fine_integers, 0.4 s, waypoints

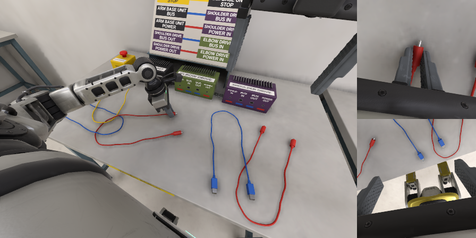R 341 10 318, 0 0 -100, 0 -100 0, 110. L 435 263 15, 19 -28 -94, -82 -57 0, 13. Base. Head 30 49. Camera 108 39 426, 57 33 -75, 50 -87 0
34141,1046,31755,-31409,2,1,11000,43527,26266,1470,26100,-13639,4591,1338,0,0,0,5207,8508

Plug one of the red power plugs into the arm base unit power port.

34146,1049,31761,-31409,2,1,11000,44358,27534,4854,27120,-11943,4764,0,-11,-5,1,5204,8507
